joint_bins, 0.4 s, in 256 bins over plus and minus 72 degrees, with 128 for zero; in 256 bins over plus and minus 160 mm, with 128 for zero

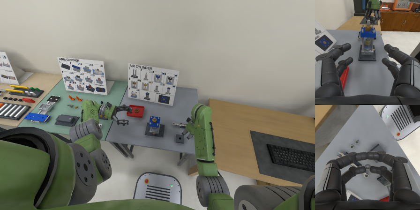R joints -7 -23 51 82 124 142 -8, 423 -156 107, 0 0 -100, -75 66 0, 0, tips 18 -5 129, 18 4 129, -18 12 131, -18 -11 131. L joints 39 16 46 7 135 -165 42, 461 258 160, 0 -97 -26, -100 0 0, 72, tips 18 44 147, 18 -44 147, -18 -43 147, -18 44 146. Torso joints 808. Base. Camera 105 12 825, 58 8 -81, 14 -99 0

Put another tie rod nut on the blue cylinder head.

123 127 142 118 122 135 99 0 129 129 127 128 126 126 128 126 126 128 130 125 128 128 128 128 128 128 128 145 128 128 128 128 128 128 128 128 128 128 128 128 128 128 128 128
